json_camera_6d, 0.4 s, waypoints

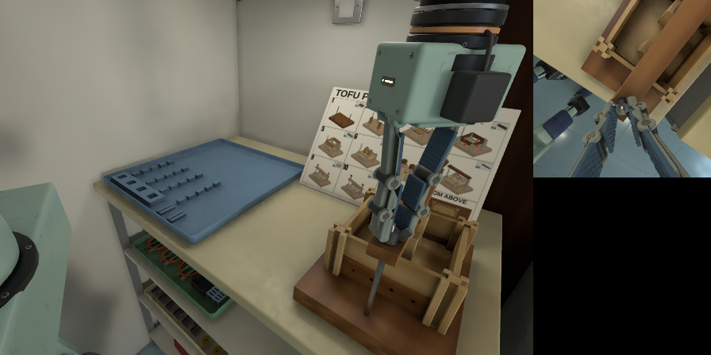R 147 49 304, -2 88 47, 98 -7 18, 18. Base. Camera 382, 2 -89 -46
{"arm": {"position": [0.147, 0.049, 0.304], "rotation": [-0.194, -0.462, 0.865, 0.981, -0.073, 0.181], "gripper": 0.018}, "base": [0.000, 0.000, 0.000]}

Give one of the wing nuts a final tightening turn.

{"arm": {"position": [0.147, 0.049, 0.304], "rotation": [-0.168, -0.464, 0.870, 0.986, -0.060, 0.158], "gripper": 0.034}, "base": [0.000, 0.000, 0.000]}
